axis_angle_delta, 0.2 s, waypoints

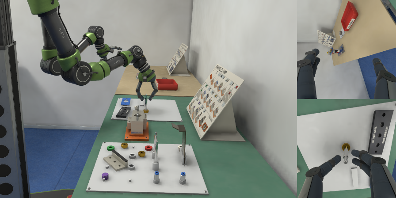R 561 26 886, 0 0 -100, -96 29 0, 25, tips 0 -22 145, 12 20 147, -12 21 146. L 468 491 1025, 71 50 -50, -41 -28 -87, 126, tips 0 75 145, 12 -74 147, -12 -74 147. Base. Camera 188 -1301 1282, 27 92 -28, 96 -27 4

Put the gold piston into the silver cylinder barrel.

right position: -0.1 0.0 -0.2; rotation: 0.59 -0.72 0.36 0.1; gripper: 2.5; thumb: 0.0 0.0 0.0; index: 0.0 0.0 0.0; middle: 0.0 0.0 0.1
left position: 0.0 0.0 0.0
base: 0.0 0.0 0.0
